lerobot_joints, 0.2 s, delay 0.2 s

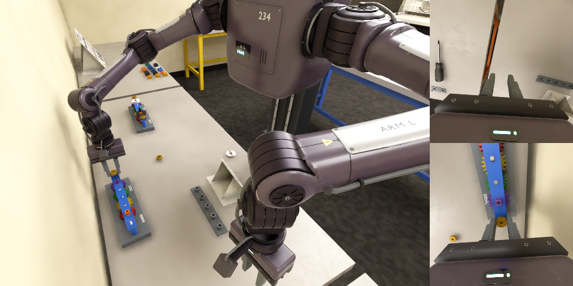R joints 60 38 -78 66 -73 -18 33, 534 -255 89, 0 0 -100, 98 -18 0, 24. L joints 87 69 -102 105 -76 -5 126, 430 343 211, 0 0 -100, 0 -100 0, 28. Torso joints 876. Base. Camera 630 475 699, -49 -63 -60, -79 61 0
{"right_j1.pos": 60.1, "right_j2.pos": 37.5, "right_j3.pos": -78.4, "right_j4.pos": 66.0, "right_j5.pos": -72.7, "right_j6.pos": -18.1, "right_j7.pos": 33.4, "right_grip.pos": 22, "left_j1.pos": 87.1, "left_j2.pos": 69.2, "left_j3.pos": -101.9, "left_j4.pos": 105.5, "left_j5.pos": -75.8, "left_j6.pos": -5.0, "left_j7.pos": 125.6, "left_grip.pos": 25, "t1.pos": 875.7, "forward.pos": 0.0, "left.pos": 0.0, "turn_left.pos": 0.0}

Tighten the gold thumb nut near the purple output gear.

{"right_j1.pos": 57.3, "right_j2.pos": 36.8, "right_j3.pos": -72.9, "right_j4.pos": 65.0, "right_j5.pos": -74.8, "right_j6.pos": -21.6, "right_j7.pos": 58.1, "right_grip.pos": 17, "left_j1.pos": 87.1, "left_j2.pos": 69.2, "left_j3.pos": -101.9, "left_j4.pos": 105.5, "left_j5.pos": -75.8, "left_j6.pos": -5.0, "left_j7.pos": 125.5, "left_grip.pos": 25, "t1.pos": 875.8, "forward.pos": 0.0, "left.pos": -0.1, "turn_left.pos": 0.0}
